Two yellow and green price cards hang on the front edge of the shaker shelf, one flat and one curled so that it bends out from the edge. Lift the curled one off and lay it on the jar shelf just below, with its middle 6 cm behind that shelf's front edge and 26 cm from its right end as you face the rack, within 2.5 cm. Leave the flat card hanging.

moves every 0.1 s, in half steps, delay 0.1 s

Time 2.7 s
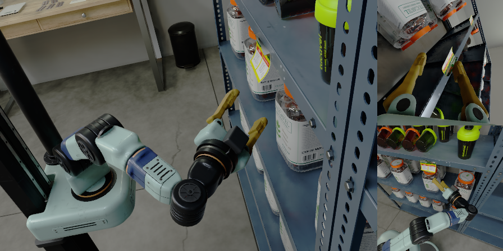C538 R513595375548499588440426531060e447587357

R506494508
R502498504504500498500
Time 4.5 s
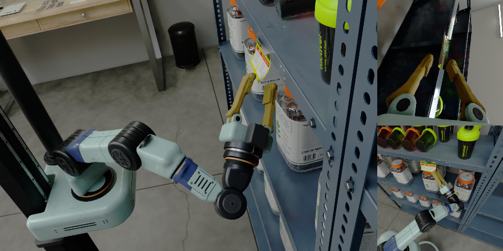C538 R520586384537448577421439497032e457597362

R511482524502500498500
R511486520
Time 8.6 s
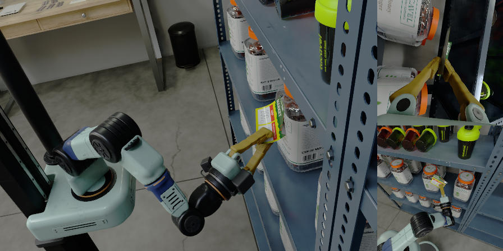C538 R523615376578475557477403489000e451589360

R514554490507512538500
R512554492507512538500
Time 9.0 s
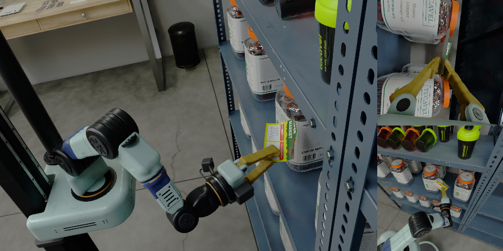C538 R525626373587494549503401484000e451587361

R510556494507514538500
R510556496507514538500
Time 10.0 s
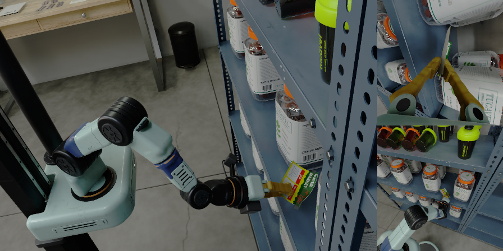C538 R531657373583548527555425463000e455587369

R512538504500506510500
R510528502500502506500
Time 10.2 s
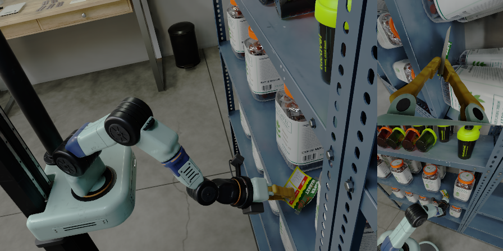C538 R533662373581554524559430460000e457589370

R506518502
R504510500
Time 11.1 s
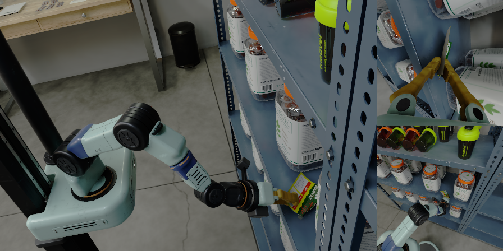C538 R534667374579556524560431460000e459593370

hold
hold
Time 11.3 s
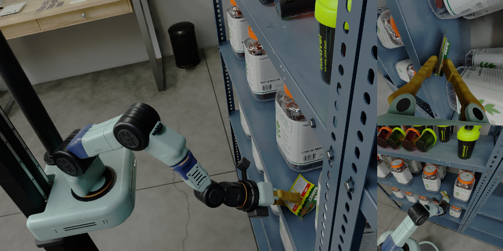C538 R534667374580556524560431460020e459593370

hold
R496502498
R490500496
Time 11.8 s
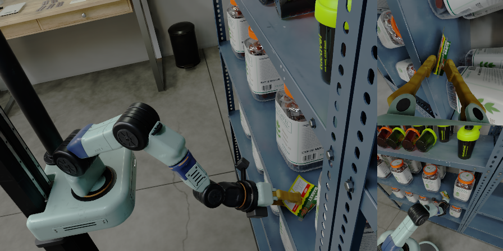C538 R534667373580556524560431460020e459592370

R452490485
R443480482
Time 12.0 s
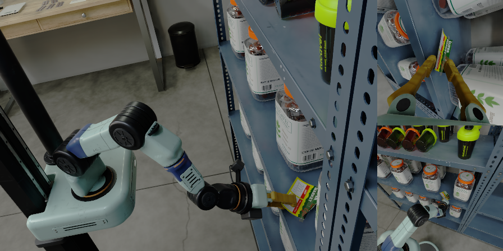C538 R530667372580556524560431460020e458591369

R433466480
R429456480500500500500
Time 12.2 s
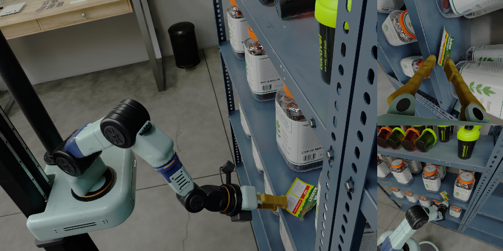C538 R524665370580556523560431460020e454587368

R436456484
R448464488
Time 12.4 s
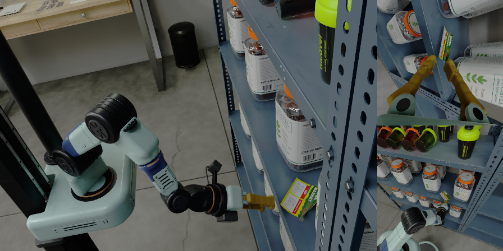C538 R516660368580556523560431460020e449582367

R468478493
R486488496
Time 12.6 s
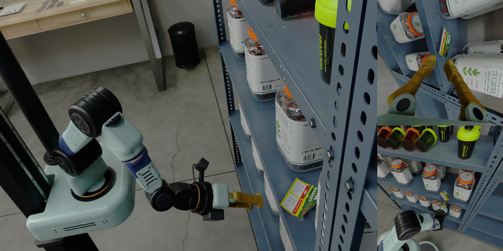C538 R510656367580556523560431459020e444578367

R496496498
hold
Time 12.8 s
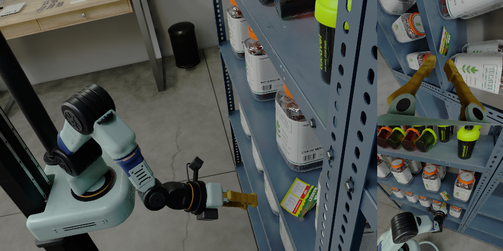C538 R508654367580556523560431459020e442576367

hold
hold
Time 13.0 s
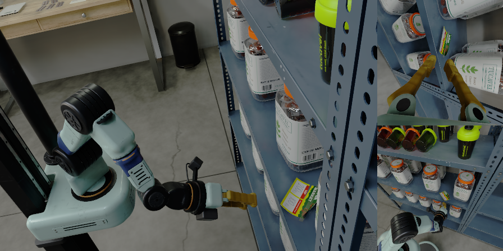C538 R508654366580556523560431460020e442576367

hold
hold
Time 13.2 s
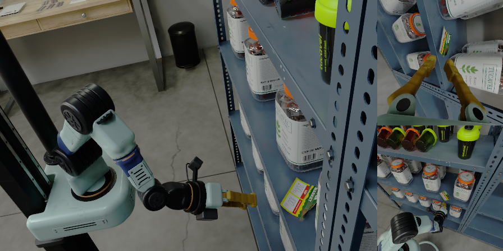C538 R508654366580556523560431460020e442576367

hold
hold
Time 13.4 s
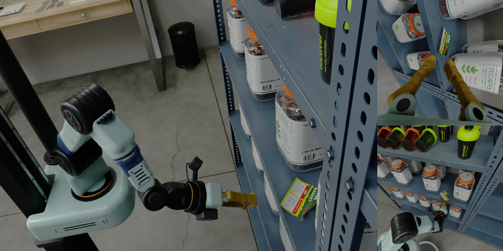C538 R508654366580556523560431460020e442576367

hold
hold
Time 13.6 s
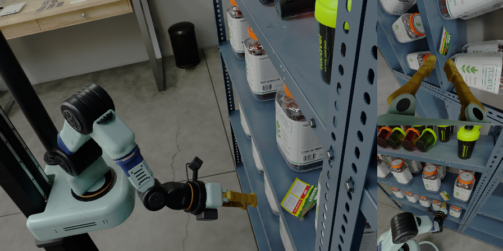C538 R508654366580556523560431460020e442576367

done
